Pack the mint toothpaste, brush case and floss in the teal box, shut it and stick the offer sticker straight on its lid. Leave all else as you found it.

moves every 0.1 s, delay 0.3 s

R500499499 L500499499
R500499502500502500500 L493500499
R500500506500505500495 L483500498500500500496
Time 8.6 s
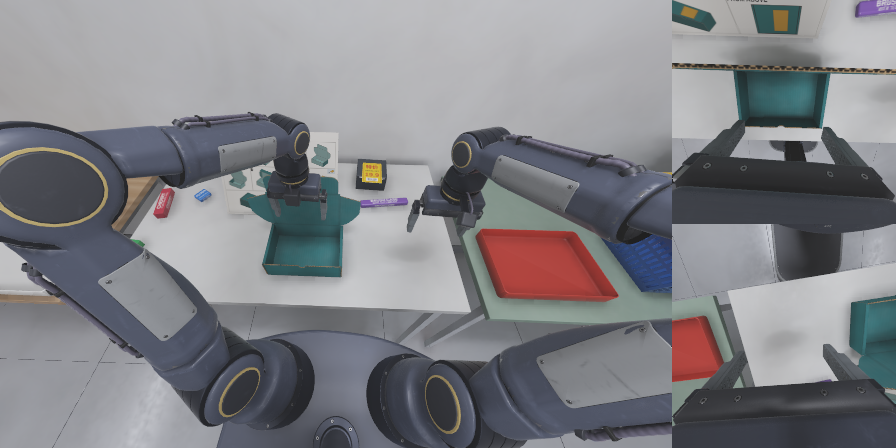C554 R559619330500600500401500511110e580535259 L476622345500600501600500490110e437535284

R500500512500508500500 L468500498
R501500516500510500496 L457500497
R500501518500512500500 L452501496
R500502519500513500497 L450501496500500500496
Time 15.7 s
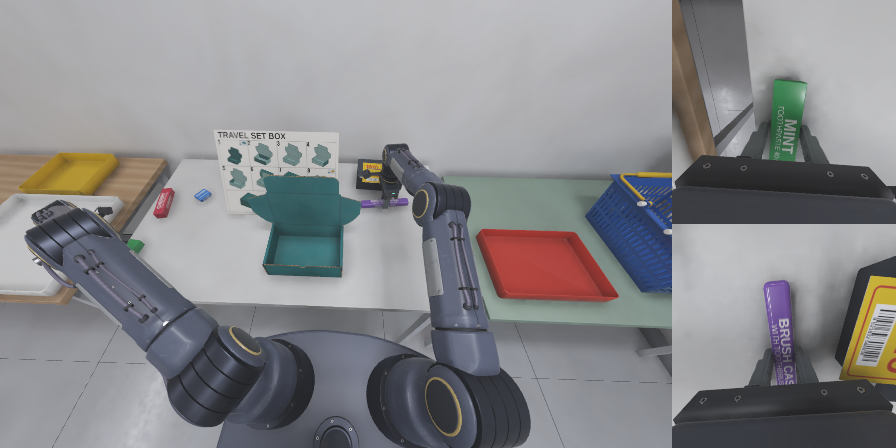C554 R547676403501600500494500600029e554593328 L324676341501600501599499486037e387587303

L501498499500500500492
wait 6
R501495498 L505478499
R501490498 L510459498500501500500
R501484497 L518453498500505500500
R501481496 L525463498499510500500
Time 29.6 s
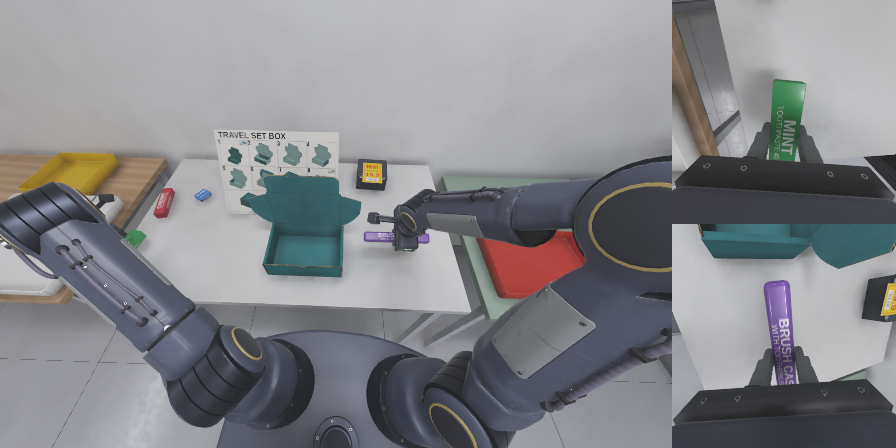C554 R543645343502594534505466594029e562534272 L337661340501600500598499478035e395570301

L545487499500513500500
L545488499500513500500
L545489499500513499500
L543491499500513499500
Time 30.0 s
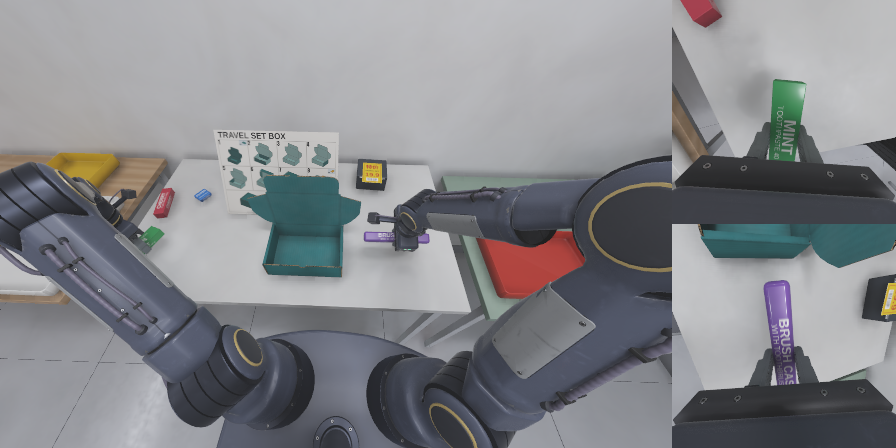C554 R543645343502594534505466594029e562534272 L353656341500600501592500462035e403558297

L542492499500513500500
L544494500500513500500
L546495500499514500500
L547496499499515500500
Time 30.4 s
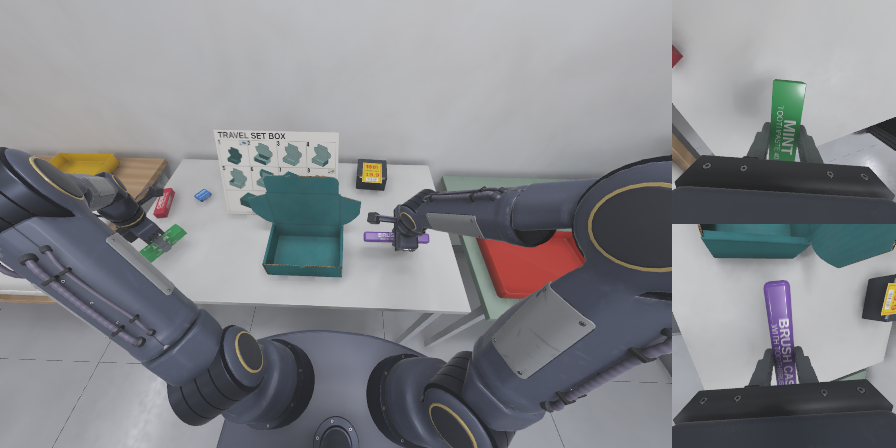C554 R543645343502594534505466594029e562534272 L371652341501600501583500445035e410548291

L546497498500515500500
L546498498500515499500
L547499498500515499500
L546498499500515500500
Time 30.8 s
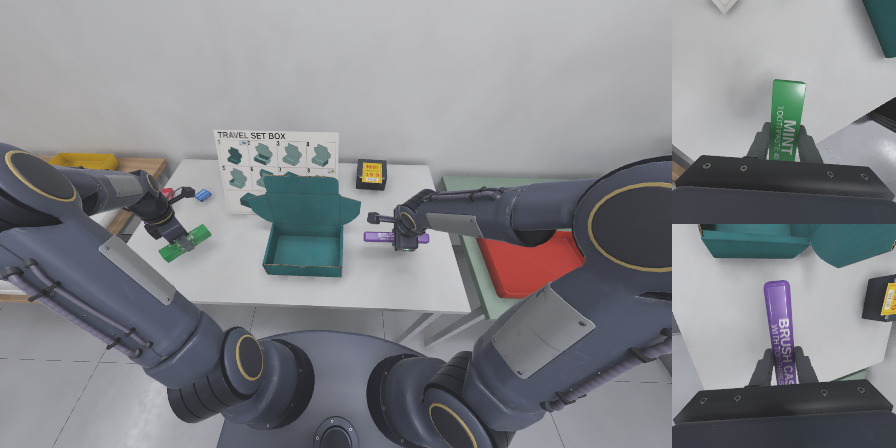C554 R543645343502594534505466594029e562534272 L390651341500600500570500428035e416543287

L545497499500515500500
L545497498500515500500
L545497498500515499500
L546498499500515499500
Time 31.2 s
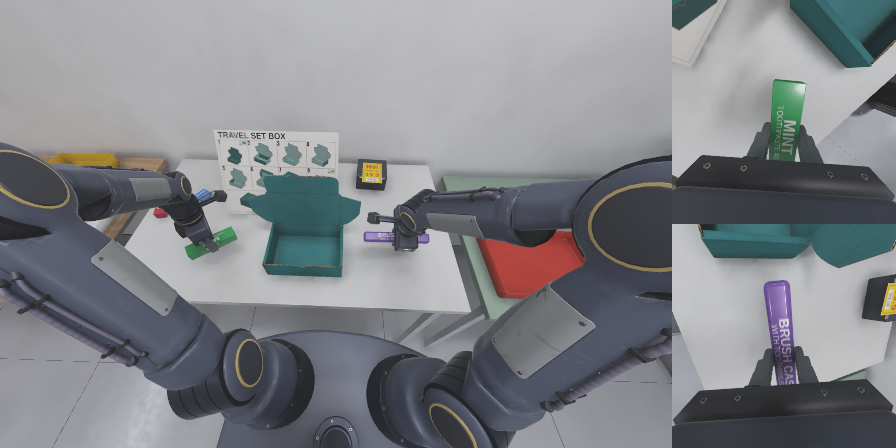C554 R543645343502594534505466594029e562534272 L410650340500600500552500415035e420540283

L546498499500515500500
L545499500500515500500
L545499500500515500500
L545499499500515499500
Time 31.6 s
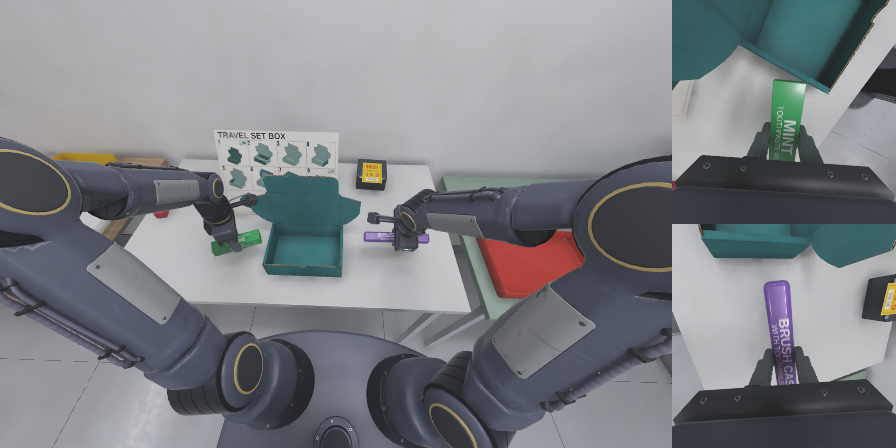C554 R543645343502594534505466594029e562534272 L429649340501600500532499405035e423538282

L545499498500515499500e514499510
L545499498500514500500
L545501499500512500500
L545505500500507500500
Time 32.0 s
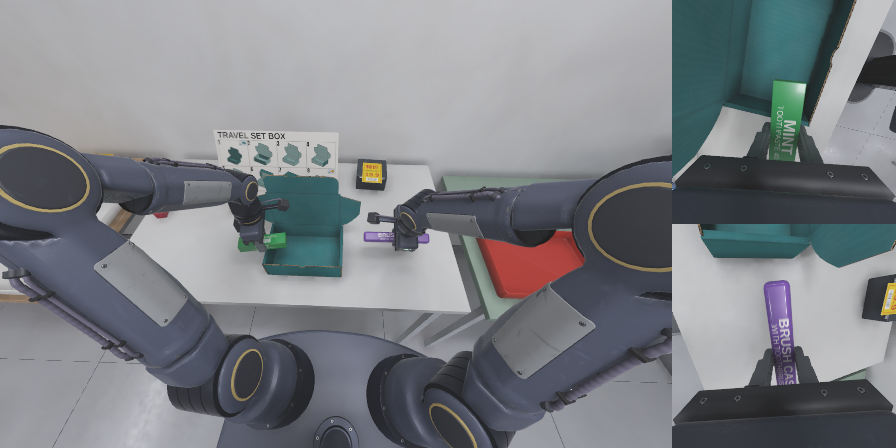C554 R543645343502594534505466594029e562534272 L447649340501600499511499401035e426538286

L542509500
L537512499501501499500
L529513498
L517512498
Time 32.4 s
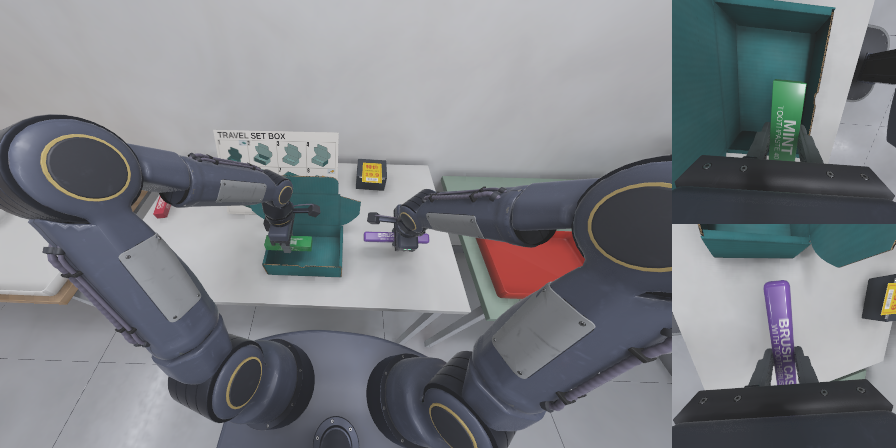C554 R543645343502594534505466594029e562534272 L466651340500600499496499400035e434539292

L507511499
L503514499
L503518499
L504520499
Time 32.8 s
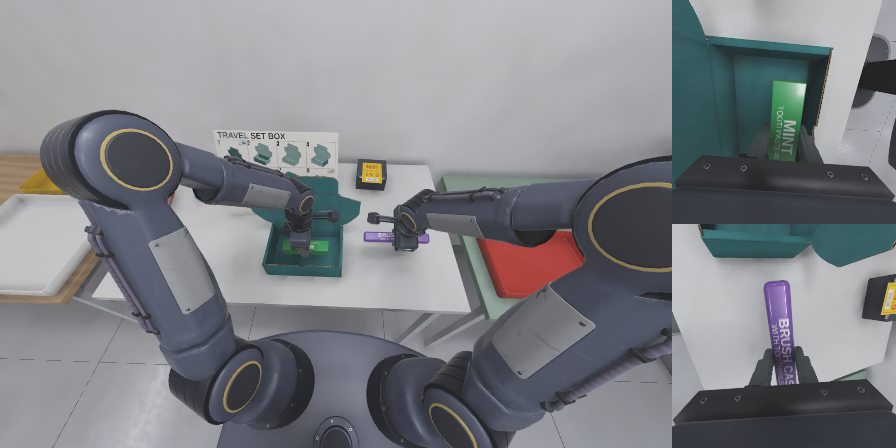C554 R543645343502594534505466594029e561534272 L476656340501600500496500400035e441541299

L504519499
L503519499
L503519499
L502517499
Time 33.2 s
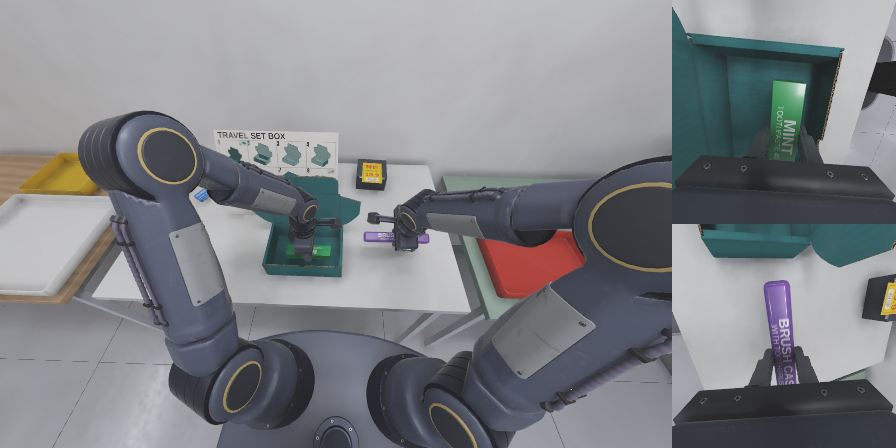C554 R543645343502594534505466594029e561534272 L478664340501600500496500400035e444544304

L502514500
L502510500
L502508499
hold
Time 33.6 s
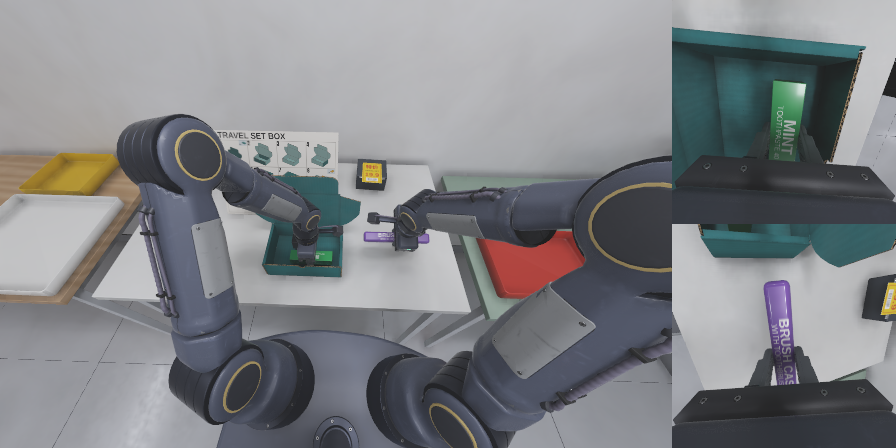C554 R543645343502594534505466594029e561534272 L479672340501600500496500400035e448548309

hold
hold
hold
hold
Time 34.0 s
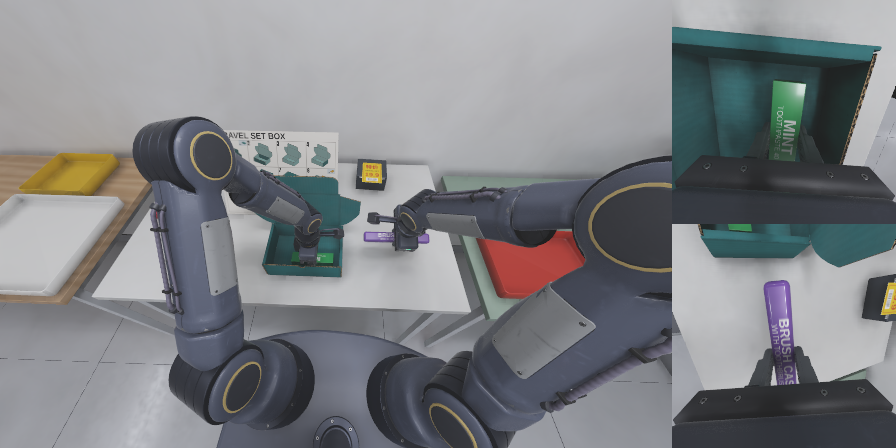C554 R543645343502594534505466594029e561534272 L480675340501600500496500400035e450550312

L499500499
hold
L499500499
hold
hold
L500499499500500500515
L500499499500500500510
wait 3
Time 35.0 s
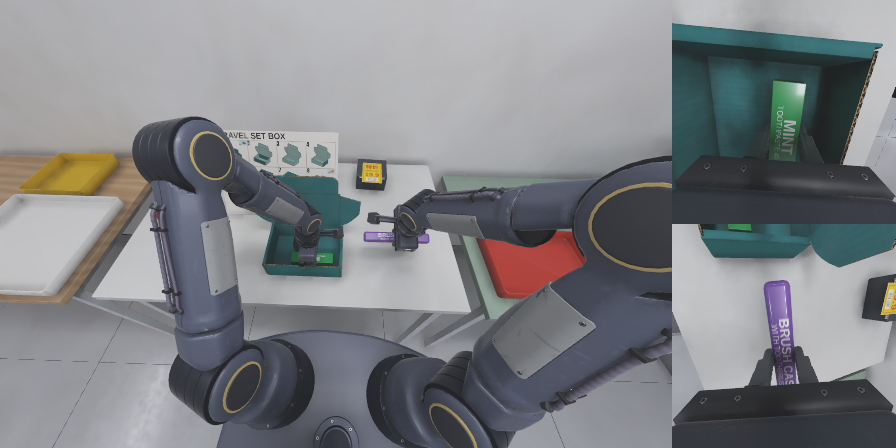C554 R543645343502594534505466594029e561534272 L479675340501600500496500400035e450550312

hold
hold
hold
L499493500
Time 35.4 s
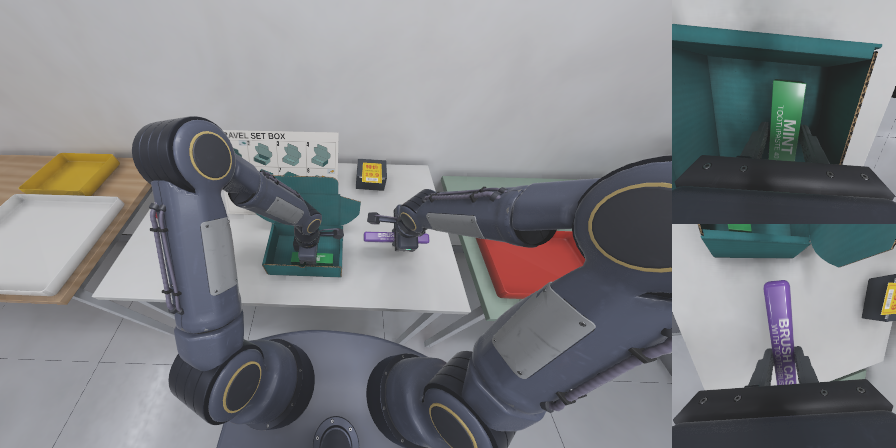C554 R543645343502594534505466594029e561534272 L479675340501600500496500400045e450550312

L499480500
L499470500
L498469499
L498469499
L498470499
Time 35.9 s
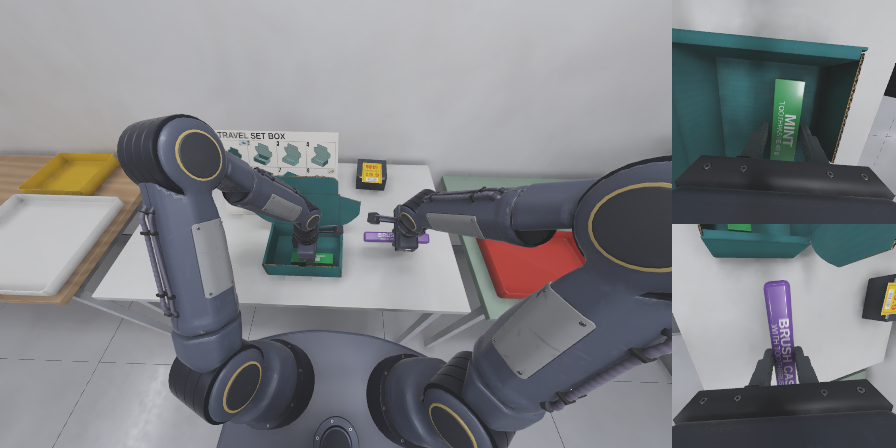C554 R543645343502594534505466594029e561534272 L479670340501600500496500400045e448548310

L499477499
L499488499
hold
hold
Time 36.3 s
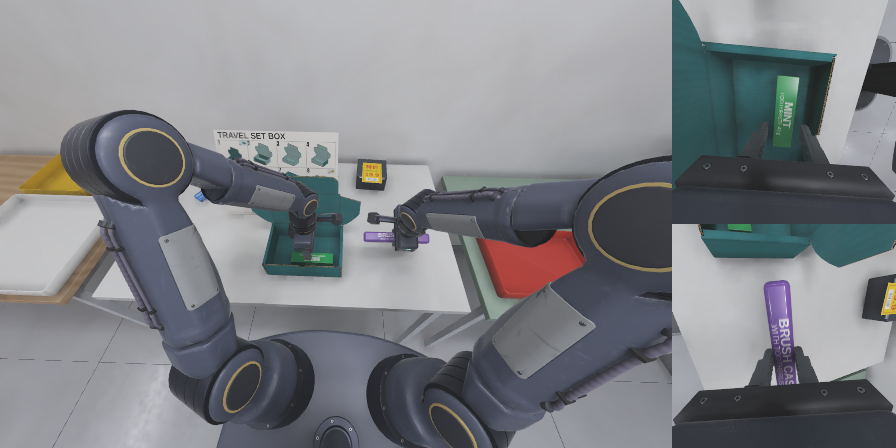C554 R543645343502594534505466594029e561534272 L478657340501600500496500400045e443542301

hold
L493497497500495500505
L484493494500491500504
L474489492500486500500
L467487492500483500506
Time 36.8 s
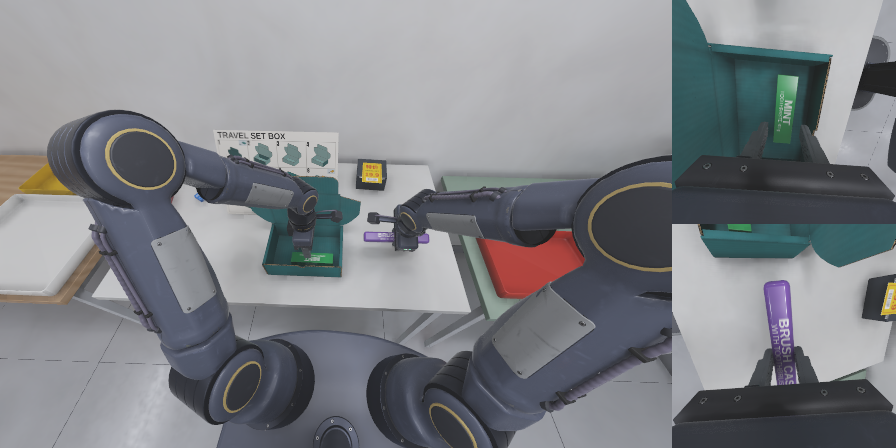C554 R543645343502594534505466594029e561534272 L478656340501600500496500400045e441541299

L465487493500481500500
L465488494500481500504
L465490496500481501500
R499499499 L466491497500481501500
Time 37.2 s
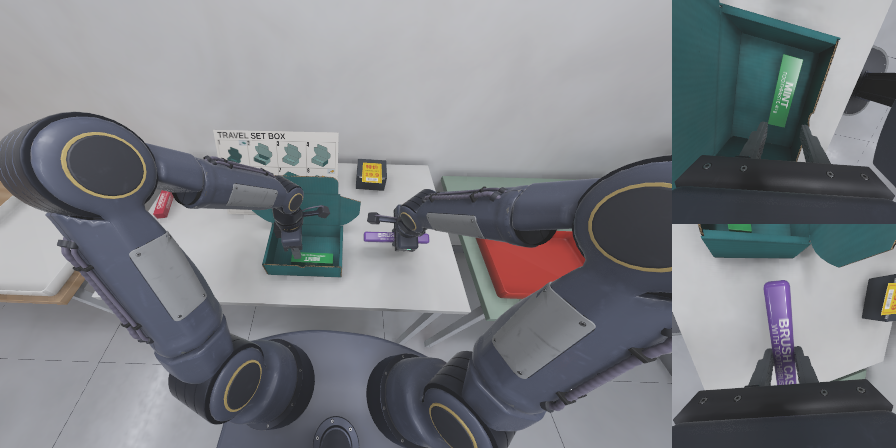C554 R543645343501594534505466594029e562534272 L468652338501600500514500401049e436538292

R492499500 L466492498499481500500
R483499500 L467494499500481500504
R474500501 L466496502501482500500
R469501501 L466496503502482499500
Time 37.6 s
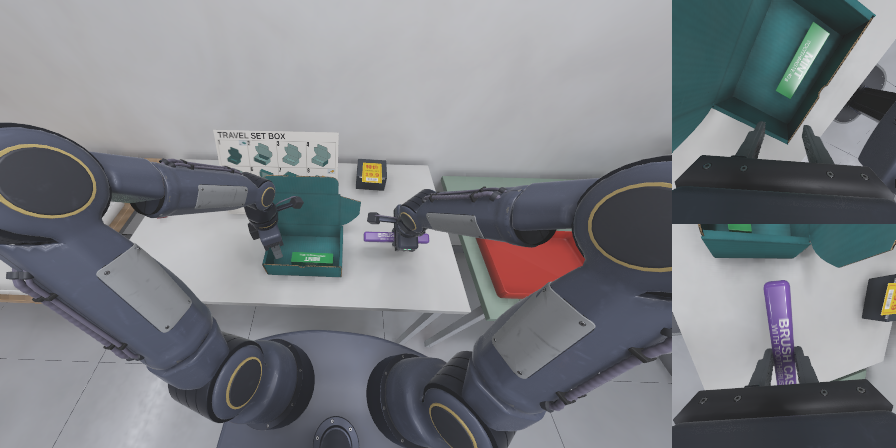C554 R543645343501594534505466594029e561534272 L454648336501600500541500409053e430536283

R466500503 L466496505503481498500
R466499504e481503509 L467497506503481499503
R464499505 L466497506503481499500
R466500504 L466498506502482499500
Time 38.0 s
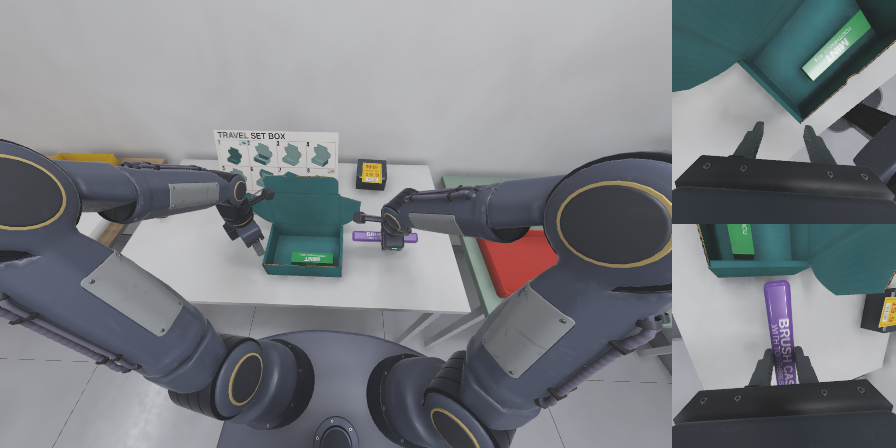C554 R533646344502594534505466594029e555534274 L439646337502600502564500424057e426536278

R465501503 L466498506502482499500
R466501503 L467499508503482499503
R466500503 L468499509503481499500
R466499503 L468499509503481499500
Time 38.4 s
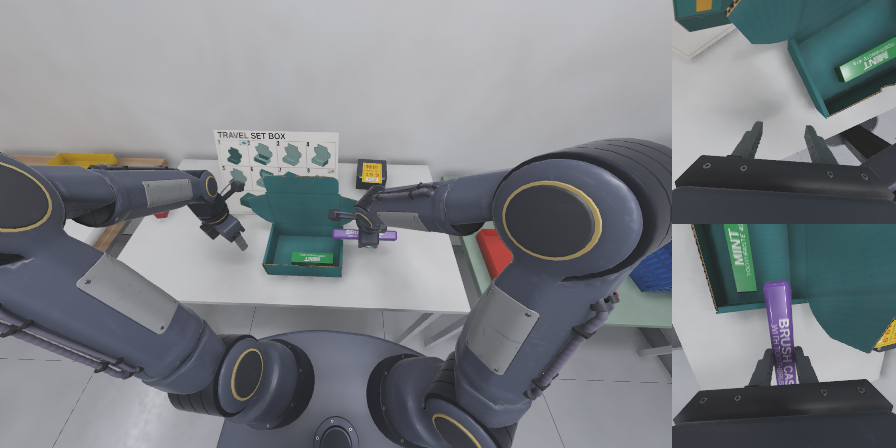C554 R518646346502594534505466594029e546535278 L425645340503600506583501444060e424536277

R465500503 L468499511503481499500
R466500504e480509508 L470499512503482499503
R465502505 L470499513503482499500
R467504505 L472499514504482500500
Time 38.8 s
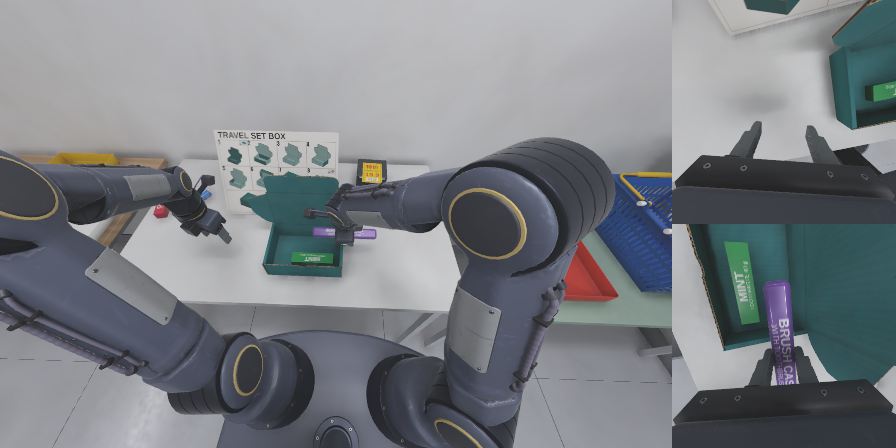C554 R503646348502594534505466594029e536538281 L411645344503599511595501469063e423537279

R468508505 L474501517505482501500
R469512505 L475502521505482502504
R474515504 L475503526505482503500
R480515503 L476504530505482503500
